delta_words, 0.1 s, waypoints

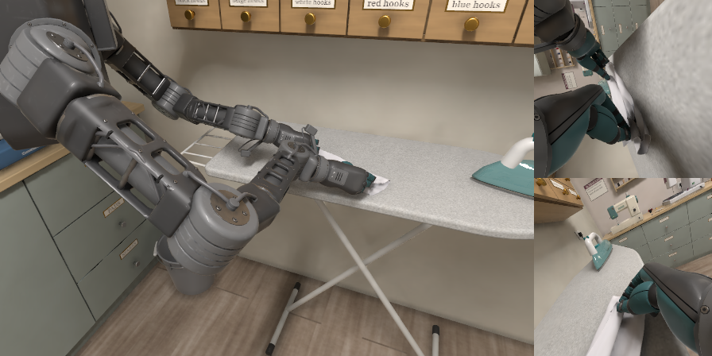R 231 498 738, 58 51 64, 73 2 -68, 0, tips 16 49 124, 16 63 126, 6 45 63, -10 43 56. L 116 497 875, 63 50 60, -68 -1 73, 0, tips 14 -39 125, 16 -53 126, 6 -44 65, -10 -42 58. Base. Camera 1407, -2 56 83, 100 4 0

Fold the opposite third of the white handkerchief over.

R right 4 near 7 tipaway 0 open 3t500482501i500504499m500498508r500497506 L left 7 away 4 tipaway 0 open 7t501511499i499486500m500501507r500501506 B500500500
